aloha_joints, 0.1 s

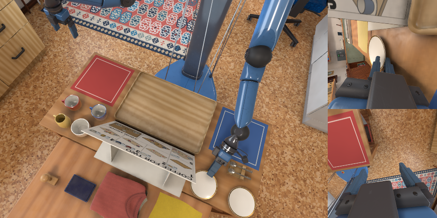R joints 49 29 83 0 -112 -49, 421 -601 178, 0 0 -100, 0 -100 0, 94. L joints 14 29 36 61 -23 -163, 726 294 22, 81 -16 -57, -56 11 -82, 16. Torso joints 704. Base. Camera 937 87 926, -41 -11 -91, -40 91 7
[0.239, 0.506, 0.623, 1.056, -0.406, -2.844, 0.17, 0.848, 0.498, 1.455, 0.000, -1.953, -0.848, 1.00, 0.704, 0.000, 0.000, 0.000]

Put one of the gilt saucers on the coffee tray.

[0.239, 0.508, 0.618, 1.060, -0.405, -2.849, 0.17, 0.848, 0.498, 1.454, 0.000, -1.953, -0.847, 1.00, 0.704, 0.000, 0.000, 0.000]
